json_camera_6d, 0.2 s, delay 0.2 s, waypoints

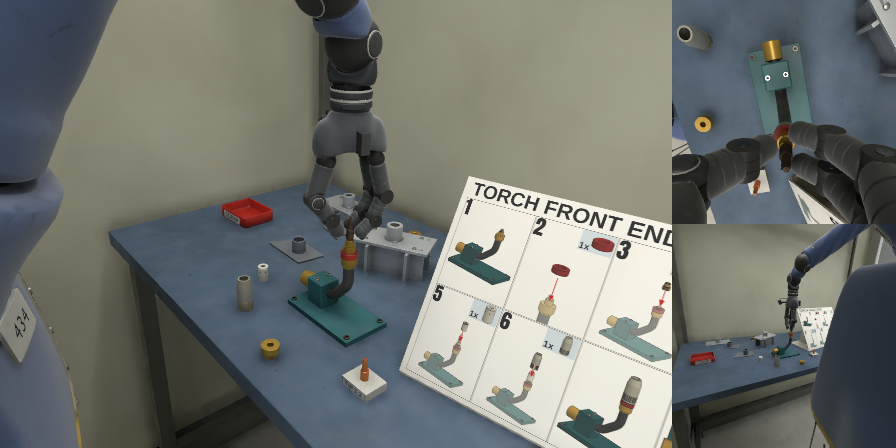R 17 0 773, -2 92 40, 91 -15 40, 10, tips 0 -17 176, 15 13 176, -15 17 178. Camera 495, 2 -91 -41
{"arm": {"position": [0.017, 0.000, 0.773], "rotation": [-0.424, -0.373, 0.825, 0.905, -0.154, 0.396], "gripper": 0.010, "thumb": [0.000, -0.017, 0.176], "index": [0.015, 0.013, 0.176], "middle": [-0.015, 0.017, 0.178]}}

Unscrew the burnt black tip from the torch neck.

{"arm": {"position": [0.023, 0.000, 0.774], "rotation": [0.371, -0.368, 0.853, 0.929, 0.166, -0.332], "gripper": 0.014, "thumb": [0.000, -0.019, 0.177], "index": [0.015, 0.016, 0.177], "middle": [-0.015, 0.018, 0.178]}}
